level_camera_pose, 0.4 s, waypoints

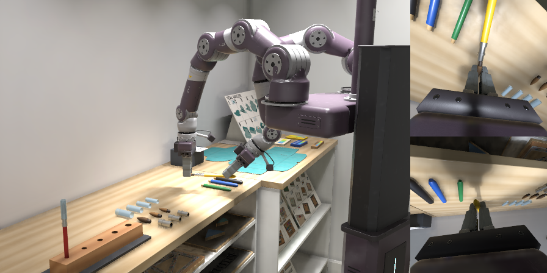R 81 456 1563, -69 71 11, -16 0 -99, 10. L -64 459 1585, 0 100 0, -17 0 -99, 10. Base. Camera 1396, 0 20 98, 100 0 0
R520614641431571511484500401010 L484615646500600500483500401010 B500500500

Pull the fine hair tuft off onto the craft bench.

R520614641431571511484500401000 L474620617500600500458500409008
